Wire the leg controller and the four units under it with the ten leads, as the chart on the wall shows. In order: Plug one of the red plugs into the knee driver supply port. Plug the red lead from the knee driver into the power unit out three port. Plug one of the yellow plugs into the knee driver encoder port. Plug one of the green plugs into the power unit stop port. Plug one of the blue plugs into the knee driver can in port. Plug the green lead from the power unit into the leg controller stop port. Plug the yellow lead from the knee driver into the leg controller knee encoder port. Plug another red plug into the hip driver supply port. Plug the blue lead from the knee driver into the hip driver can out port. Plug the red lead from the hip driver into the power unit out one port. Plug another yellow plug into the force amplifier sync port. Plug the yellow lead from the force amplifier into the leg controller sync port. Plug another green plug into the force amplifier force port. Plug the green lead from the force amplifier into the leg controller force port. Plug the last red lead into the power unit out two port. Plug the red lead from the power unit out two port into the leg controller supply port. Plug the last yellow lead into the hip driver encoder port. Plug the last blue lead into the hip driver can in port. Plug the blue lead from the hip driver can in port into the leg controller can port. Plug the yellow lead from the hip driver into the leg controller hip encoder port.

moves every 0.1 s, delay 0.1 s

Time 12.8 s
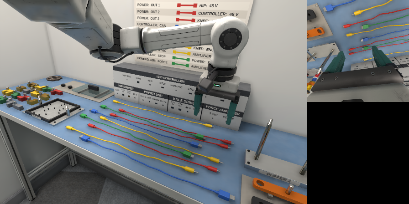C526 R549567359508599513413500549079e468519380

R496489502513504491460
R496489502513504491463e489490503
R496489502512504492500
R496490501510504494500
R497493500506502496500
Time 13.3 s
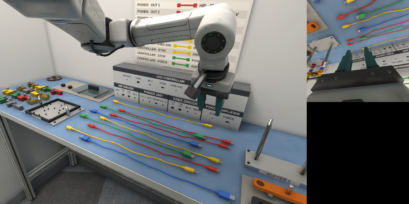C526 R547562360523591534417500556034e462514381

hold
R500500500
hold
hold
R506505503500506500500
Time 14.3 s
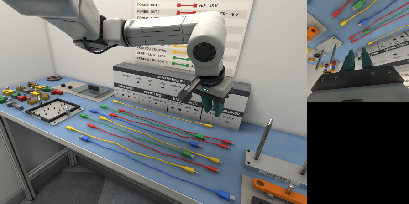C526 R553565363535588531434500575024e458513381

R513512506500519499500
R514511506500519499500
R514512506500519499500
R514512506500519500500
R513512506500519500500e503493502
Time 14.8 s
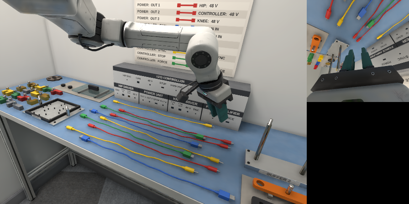C526 R560572366545588518463500593024e455511382

R513512505500519499500e505493502
R512512505500518499500
R513512505500518499500
R513512506500519499500
R512512506500519499500
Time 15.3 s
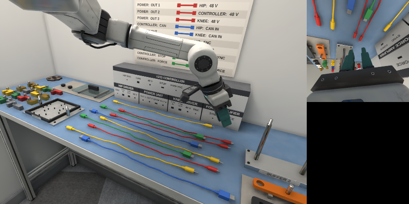C526 R567578370549587502495500600024e458508383

R512512506500519499500
R512512505500519499500
R511514505500519499500
R510514504500518499500e514512497
R510515504500516500500e515513496
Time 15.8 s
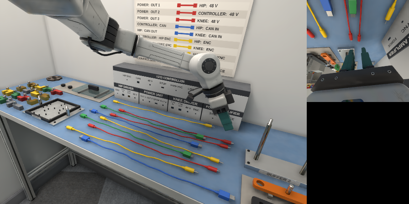C526 R573585373548587485529500596024e464513382

R508514504500513500500e513514495
R504509502500507500500e507508497
hold
R500500500
hold
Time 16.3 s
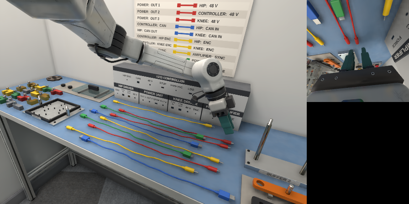C526 R575590374545587478543500590024e469518381

hold
R500510499
R500520500500501500500
R500525500
R499522500
R499517500
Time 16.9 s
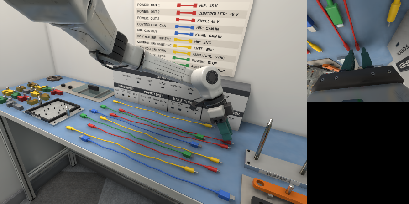C526 R575598374545587478544501590024e470522379

R500511500
R500505500
hold
hold
R500500500500501500476
hold
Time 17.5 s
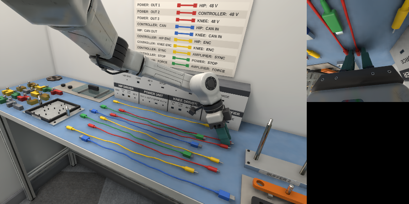C526 R575602374545587478544500590024e471526377

hold
hold
hold
hold
R500498500
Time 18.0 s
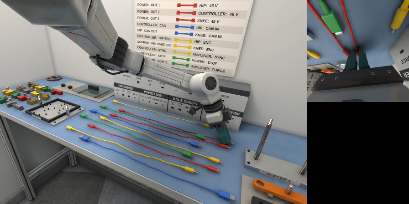C526 R575602374545587477545500590012e471526377

R499490500500499500500e498491504
R498481502500497500500e494485507
R495478505500491500500
R492480508500486500500
R489481511500483500500
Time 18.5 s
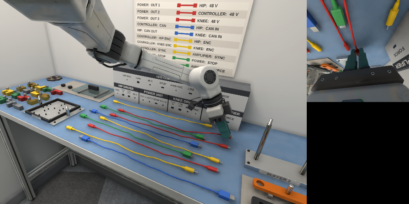C526 R574595376546587482536500593012e469521379

R487483513500481500500
R486485514500481500500e481482505
R485487515500481500500e484481505
R483489516500480500500e483485503
R482491516500480500500
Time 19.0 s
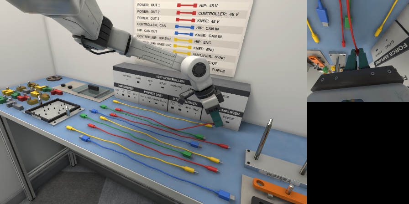C526 R566587383550586498503500600012e459512382

R481493517500480500500
R481496517500480501500
R481498517500480501500
R481499517500481500500
R481500517500481500500
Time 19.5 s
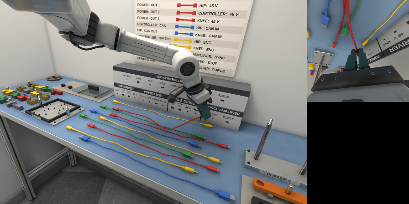C526 R556585391547587516468500595012e450509381

R481502517500480500500e488504496
R482504518500480500500
R482506518500480500500
R484509518500480500500
R487512517501480501500
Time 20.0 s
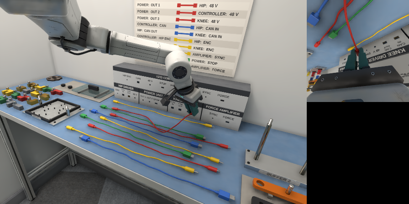C526 R546587400539587531437501577012e444513378

R489515517501480501500
R492517516500481500500
R495515517500482500500e510514496
R499512516500484500500e513510499
R501507513501489500500
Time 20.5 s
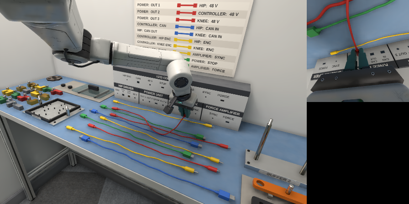C526 R542595409526587543414500552012e446521375

R502502509500494500500
R502499505
hold
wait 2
R501499501
R503499503
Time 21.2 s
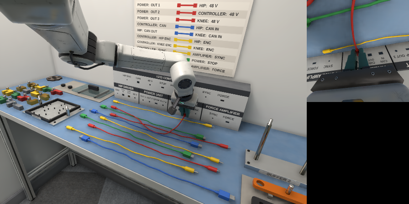C526 R542596412522587544411500545012e449523375

R503499504
R502500504
R503499505
R504499506
R505500508
